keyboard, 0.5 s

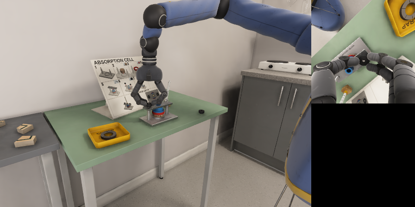R -25 273 774, 0 100 0, -100 0 6, 18, tips 0 -21 158, 15 19 160, -15 19 160. Base. Camera 359, 0 33 94, 100 -1 0

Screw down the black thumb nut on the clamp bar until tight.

> r1 w1 q48 z12 thumb 0 -5 0 index 0 5 0 middle 0 6 0
